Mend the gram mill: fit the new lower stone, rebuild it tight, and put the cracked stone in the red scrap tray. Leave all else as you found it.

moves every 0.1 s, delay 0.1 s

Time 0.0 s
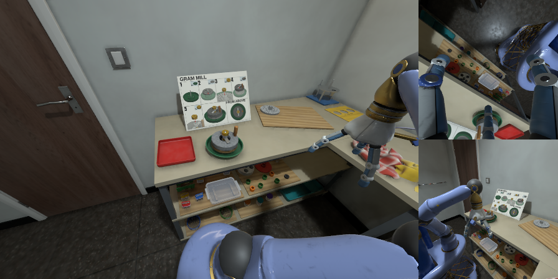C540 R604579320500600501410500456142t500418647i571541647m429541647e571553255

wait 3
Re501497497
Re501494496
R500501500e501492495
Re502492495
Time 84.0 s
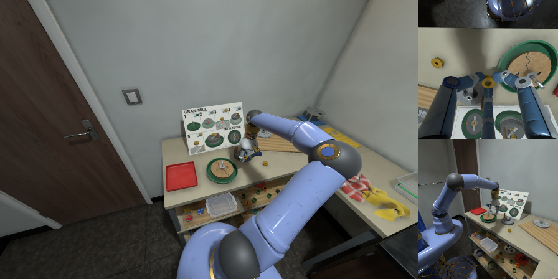C540 R552642379500600500403500524019t500483646i515508646m484509646e575564305

R519533502t500508496i492494496m508494496
R509535501t500509496i491494495m510493495
R502533500
R500527500
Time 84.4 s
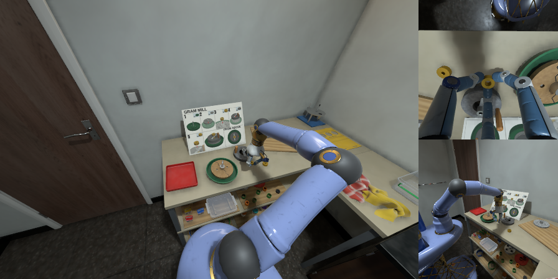C540 R561655380500600500403500524019t500483646i515508646m484508646e580571306

R499519500
R499513500
R500508500t500506497i496496498m506496497
R500505500
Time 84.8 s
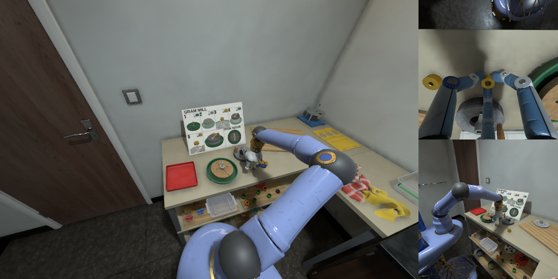C540 R561664380500600500403500524019t500483646i514508645m484508646e581574309

R500504499
R500504499
R500503500
hold
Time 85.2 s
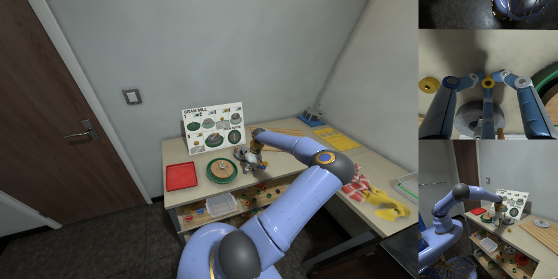C540 R562666379500600500403500524019t500482646i515508646m484508646e582575309

Rt500507497i493495497m507494497
Rt500508497i492495496m508494496
Rt500509496i491494495m509493495
Rt500507497i493496496m507495496
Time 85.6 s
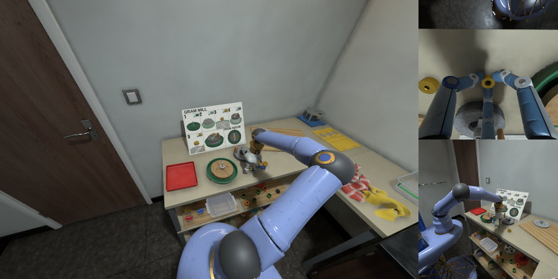C540 R561666380500600500403500524019t500482646i515508646m484508646e582575309

R500501500t500502499i498499499m502498499
Rt500499500i501500500m499500500
Rt500498500i501500500m499501500
Rt500498500i502501500m498501500
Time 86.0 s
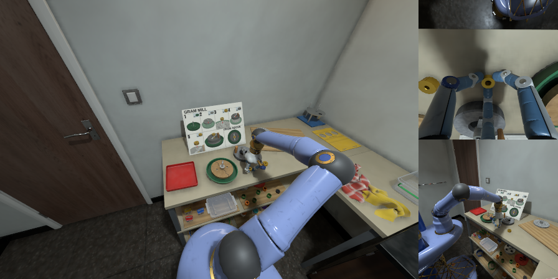C540 R561666380500600500403500524020t500482646i516508646m484509646e582575309

Rt500497500i503501500m498501500
Rt500496500i503502500m497502500
Ri503502501m496502501
R500501500t500497501i503502501
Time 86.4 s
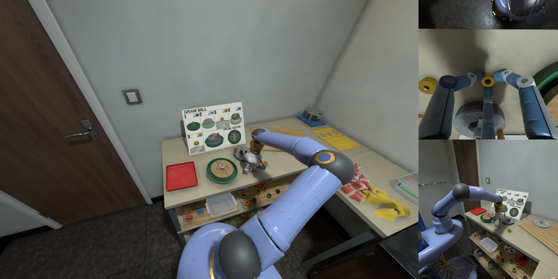C540 R561667380500600500403500524025t500479645i518509645m482510645e582575309

hold
Rt500498501i503501501
Ri503501501m497502501
hold
R500500500t500495501i506503501m494503501
R500493500t500492501i508505501m492505501
R500484500t500492501i508506501m492505501
R500474500t500498500i502502500m498502500
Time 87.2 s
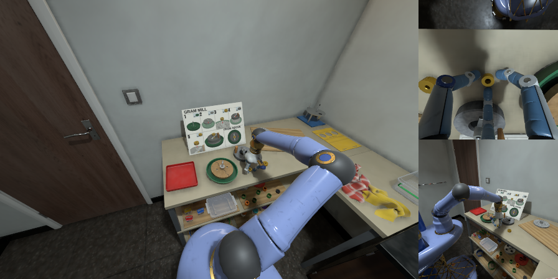C540 R561665380500600500403500524037t500473646i523512646m476513646e582575309

R499467500t500501500i499500500m502500500
R498461500t500502500i497499500m503499500e490482492
R496458500m502499500
R487461500
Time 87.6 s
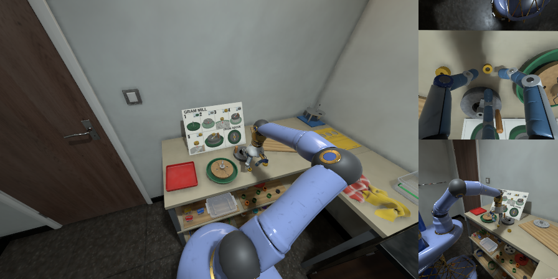C540 R561654380500600501403500524043t500471647i526514646m474515646e579569305

R477468498
R467478498
R460488497
R457495496
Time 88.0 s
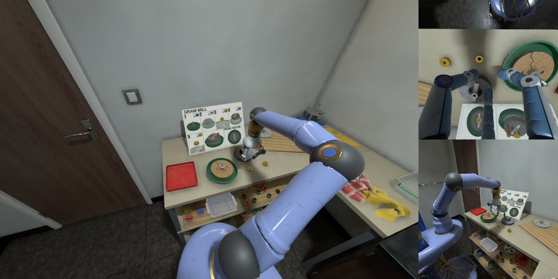C540 R552637379501600501403500524040t500472647i524514647m476514646e573562304

R456498495
R456499495
R458502497
R463510498
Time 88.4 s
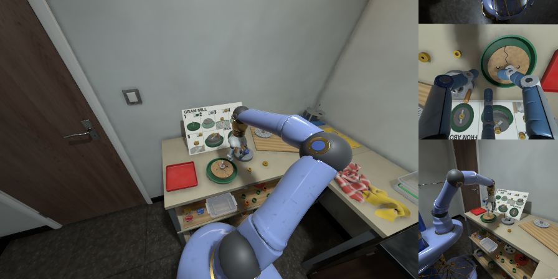C540 R535636377501600500403501524040t500472647i524514647m476514646e566558307

R469520497
R481528498
R493531499
R499527500
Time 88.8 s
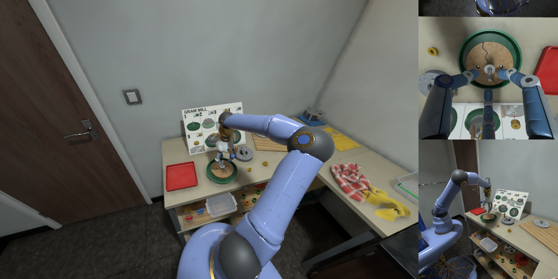C540 R520644376501600500403501524040t500472647i524514647m476514646e562559314

R500521500
R500516500
R500512500
R500509500
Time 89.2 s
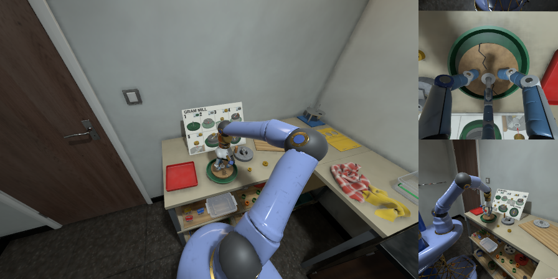C540 R519654376500600500403500524040t500472647i524514647m476514646e563563317

R501506499
R501503499
R500501500
hold
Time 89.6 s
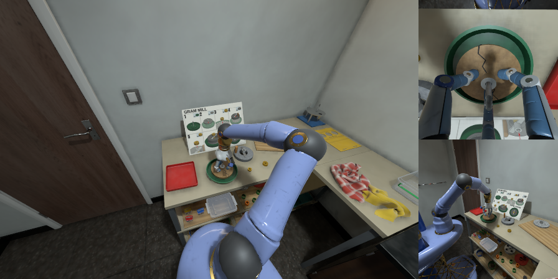C540 R519657376500600500403500524040t500472647i524514647m476514646e564564318

hold
Rt500503500i498499500m502499500
Rt500508500i493496500m507496500
Rt500512500i490494500m510494500
Rt500502499i497498499m502499499
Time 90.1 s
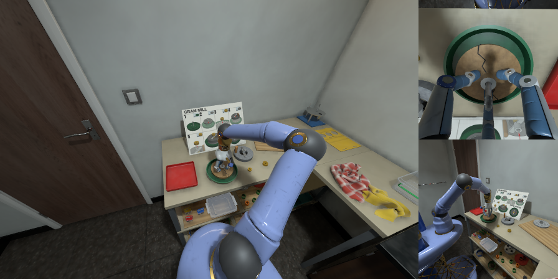C540 R519657376500600500403500524031t500477647i521512647m479512647e564564318

Rt500508496i489494495m511494495
Rt500516492i481489488m520488488
Rt500515493
Rt500513495i483490491m517490491
Rt500513494
Ri483489490
Ri482489490
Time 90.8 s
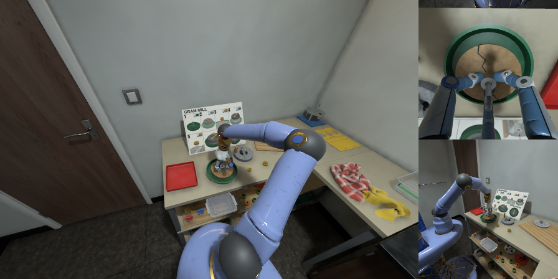C540 R519657376500600500403500524022t500482646i516510645m484510645e564564318

Rm518490490
R500498500
R500496500
R500495500
R500494500t500516492i480488487m520488488
R500493500t500518491i477486485m522487486
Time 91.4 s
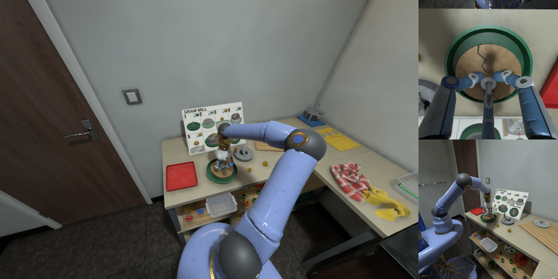C540 R519656376500600500403500524022t500482646i516510646m484510645e564564318

R500492500t500519490i476485484m523486485
R500490500
R500490500m523487485
R500490500
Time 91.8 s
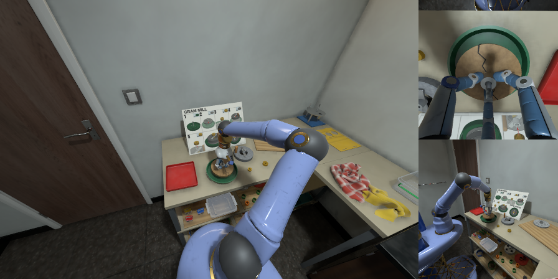C540 R519653376500600500403500524021t500482646i516510646m484509645e563563317

R500489500
R500488500
R500487500
R500487500
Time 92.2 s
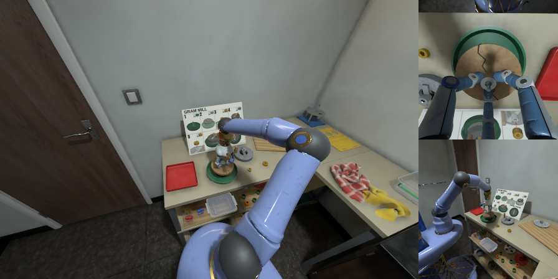C540 R519649376500600500403500524021t500482646i516509646m484510645e563561315

R500487500
R500487500
R500488500
R500488499
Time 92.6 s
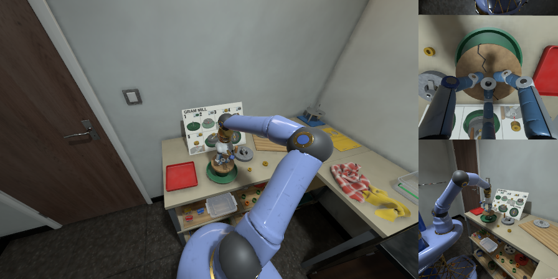C540 R519644376500600500403500524021t500482646i516509646m484510645e562560314

R500487499
R499487500
R499488500
R500490500
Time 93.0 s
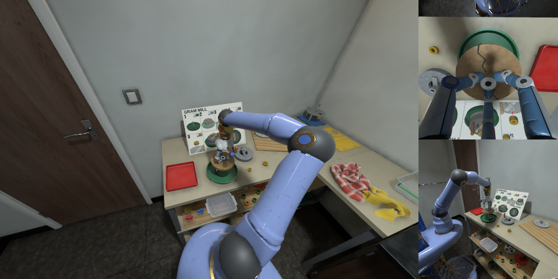C540 R519639376500600500403500524021t500482646i516509646m484510645e562558312

R501492500
R500494500
R500495500
hold
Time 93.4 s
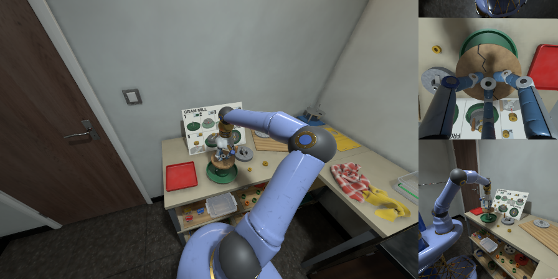C540 R519636376500600500403500524021t500482646i516509646m484510645e561557311

hold
hold
R493498498
R485496497
R478495496
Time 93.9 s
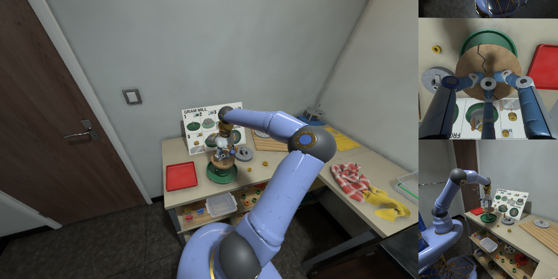C540 R519636376500600500403500524021t500482646i516509646m484510645e561557311

R473494496
R468494496
R464494495
R464497495
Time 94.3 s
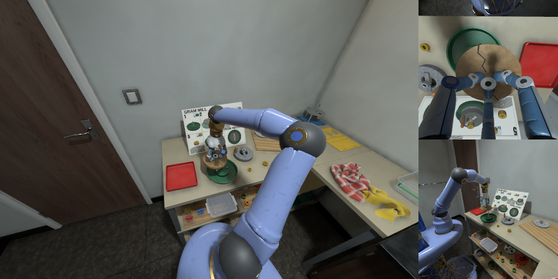C540 R509634374500600500403500524021t500482646i516509646m484510645e555556314

R464499495
R463500495
R464501494
R463501494
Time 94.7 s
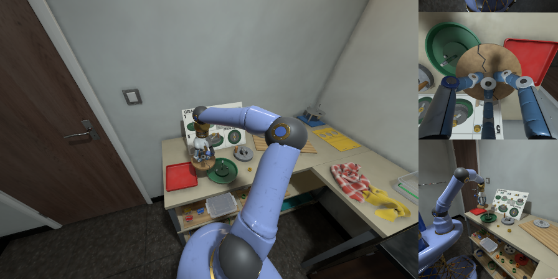C540 R491634372501600500403501524021t500482646i516509646m484510645e547555319

R464501495
R464503495
R464506496e476503511
R467511496
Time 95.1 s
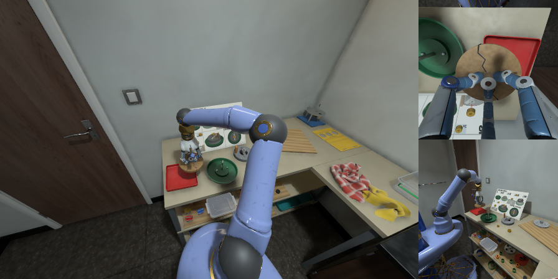C540 R475636370501600500403501524021t500482646i516509646m484510645e538557325

R471517496
R479525497
R487531498
R495531498
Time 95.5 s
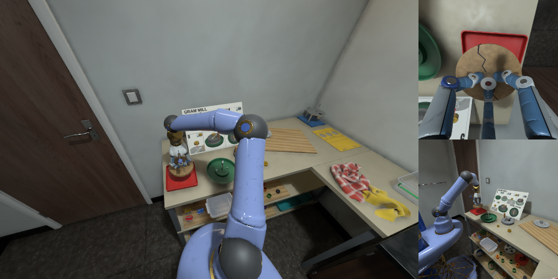C540 R462644368501600500403501524021t500482646i516509646m484510645e529560331

R499527499
R500522499
R501516500
R501510500
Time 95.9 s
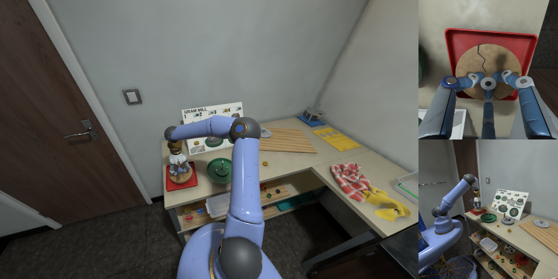C540 R461656368501600500403501524021t500482646i516509646m484510645e527565336

R500506499
R500505500
R500504500
R500502500
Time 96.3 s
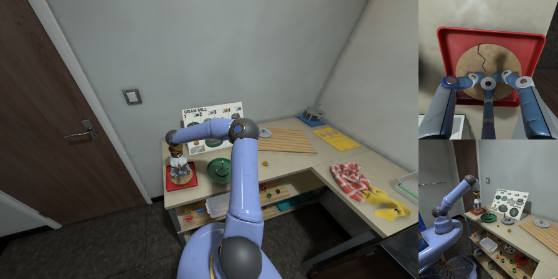C540 R461661368500600500403500524021t500482646i516509646m484510645e527567337

R500501500
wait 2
R501500500
hold
R500500500
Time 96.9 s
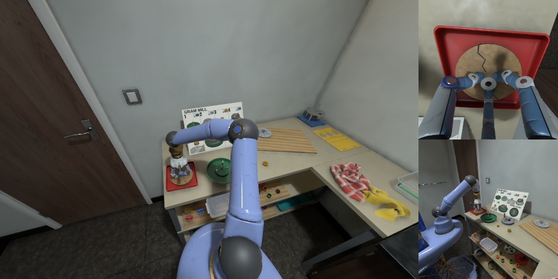C540 R461662368500600500403500524021t500482645i516510646m484510645e527568338

Rt501519490i477484484m522487486
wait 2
R500501500t500510495i487491493m512493494
Rt500501500i499500500m501500500
Rt500499500i501500500m499500500
Rt500499500i501501500m499501500
Rt500498500i501501500m499501500
Rt500498500i502501500m498501500
Rt500492500i507504500m493504500
Rt500490501i509505501m491505501
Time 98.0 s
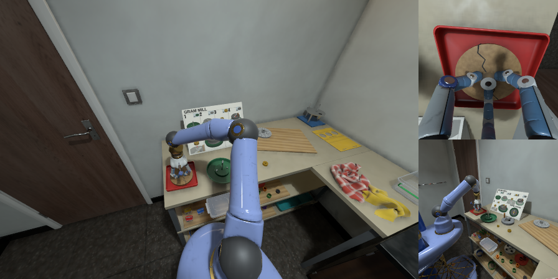C540 R461662368500600500403500524027t500479646i519511646m482511646e527568338

Rt500489501i509505501m490505501
Rt500492501i507504501m492504501
Rt500494501i506503501m494503501
Rt500504499i495497499m505497499
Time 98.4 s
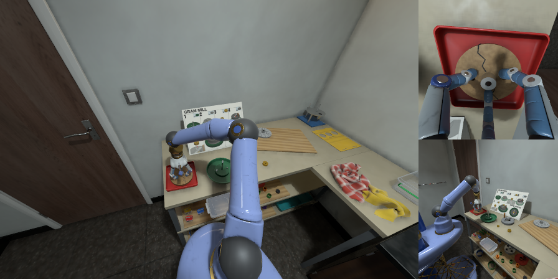C540 R461662368500600500403500524047t500468646i527515646m473516646e527568338

Rt500514496i484491494m516490494
Rt500522492i474485488m526485488
Rt500519492i478487488m522487488
R501496500t500491504i510506505m490507505
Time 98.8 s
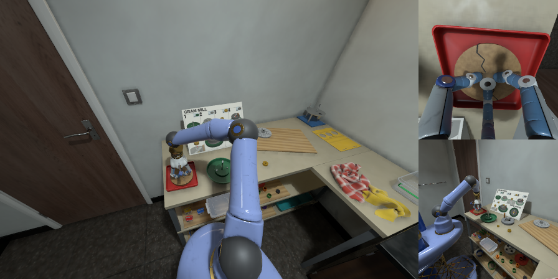C540 R461663368500600500403500524023t500479643i516509643m484509642e527568338

R501488499t500488504i513508505m487509505
R500476499t500487504i514508505m486509505
R500466500t500495501i506503501m494503501
R503462501t500501500i499500500m500499500
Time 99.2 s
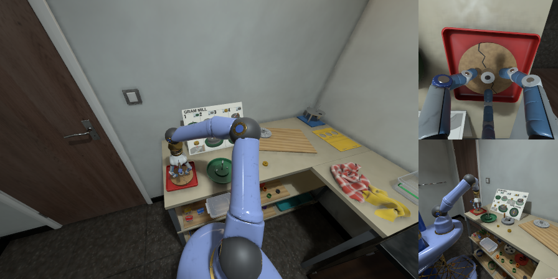C540 R461656368500600501403500524049t500468647i528516648m472516647e528566336

R508461501i497498499m503498499
R515463502
R523469502t500501500e514485482
R525476502
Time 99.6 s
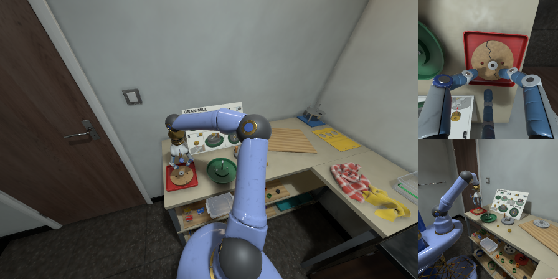C540 R466639368500600501403500524044t500470647i526515647m474515647e532559330

R520482501
R513490501
R505496501
R501499500
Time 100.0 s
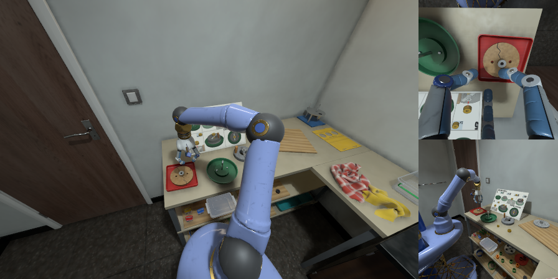C540 R473633369500600501403500524044t500470647i526515647m474515647e537555324

hold
hold
B500498499
B501492498
B501484496
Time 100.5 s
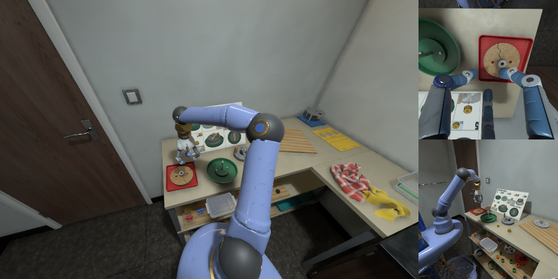C540 R473632369500600500403500524044t500470647i526515647m474515647e537555324

B502476493
B503468491
B503461489
B503454487
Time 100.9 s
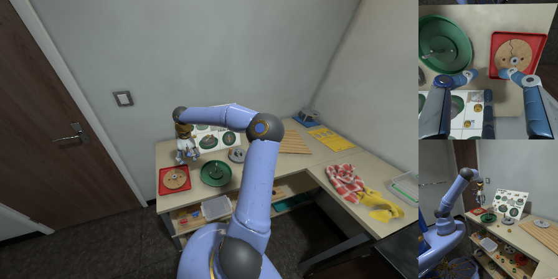C540 R473632369500600500403500524044t500470647i526515647m474515647e537555324

B504450485
B505445484
B505441483
B504440483
